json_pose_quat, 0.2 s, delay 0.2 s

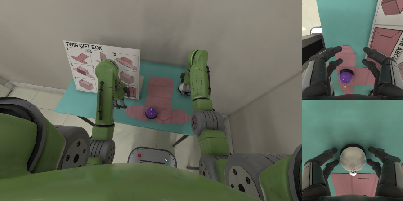R 563 -155 839, 0 0 -100, -100 -1 0, 76, tips 18 -45 146, 18 46 146, -18 46 147, -18 -47 147. L 390 203 897, 0 -5 -100, 100 0 0, 52, tips 18 34 146, 18 -34 147, -18 -34 146, -18 34 147. Base. Camera 96 8 1516, 45 6 -89, 13 -99 0
{"right": {"position": [0.563, -0.155, 0.839], "rotation": [0.001, -0.710, 0.704, -0.001], "gripper": 0.076, "thumb": [0.018, -0.045, 0.146], "index": [0.018, 0.046, 0.146], "middle": [-0.018, 0.046, 0.147], "ring": [-0.018, -0.047, 0.147]}, "left": {"position": [0.390, 0.203, 0.897], "rotation": [0.019, 0.707, 0.707, -0.019], "gripper": 0.052, "thumb": [0.018, 0.034, 0.146], "index": [0.018, -0.034, 0.147], "middle": [-0.018, -0.034, 0.146], "ring": [-0.018, 0.034, 0.147]}, "base": [0.000, 0.000, 0.000]}

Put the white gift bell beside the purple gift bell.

{"right": {"gripper": 0.069, "index": [0.018, 0.044, 0.146], "middle": [-0.018, 0.044, 0.147], "ring": [-0.018, -0.044, 0.147]}, "left": {"index": [0.018, -0.035, 0.147], "middle": [-0.018, -0.034, 0.147], "ring": [-0.018, 0.035, 0.147]}}
